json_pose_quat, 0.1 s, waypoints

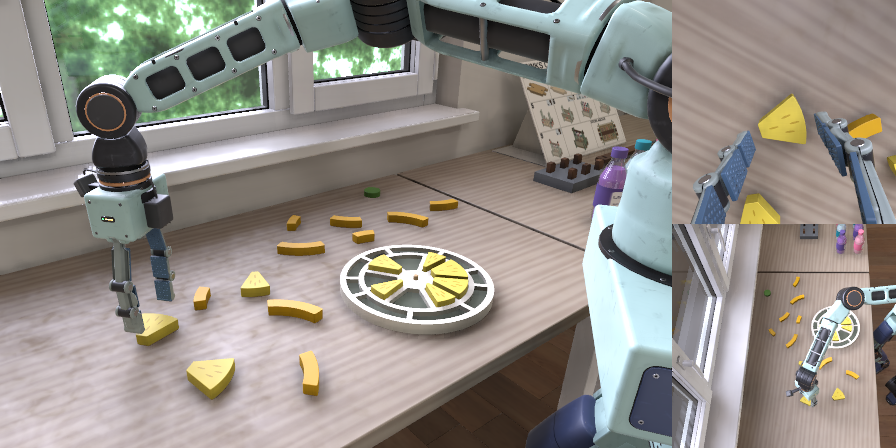R 655 2 54, -1 0 -100, 12 -99 0, 70. Base. Camera 192 501 466, 31 -85 -42, -94 -34 0
{"arm": {"position": [0.655, 0.002, 0.054], "rotation": [0.001, 0.998, 0.058, -0.004], "gripper": 0.070}, "base": [0.000, 0.000, 0.000]}

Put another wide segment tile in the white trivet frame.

{"arm": {"position": [0.656, 0.003, 0.045], "rotation": [0.002, 0.998, 0.057, 0.001]}}
